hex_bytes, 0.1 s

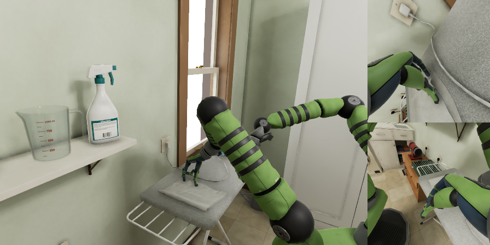R 290 495 870, 12 94 -32, -97 5 -22, 13, tips 16 20 147, 15 63 144, 6 34 81. L 42 593 1009, -24 91 -34, 78 -3 -63, 38, tips 16 -3 145, 14 -78 143, 7 -33 81. Camera 1487, 0 27 96, 100 -1 0

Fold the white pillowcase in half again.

8297F78028297D47D2E468008008008008008008008008008077F67FF8067FE7F9A208008008007FF7F37FF800800800
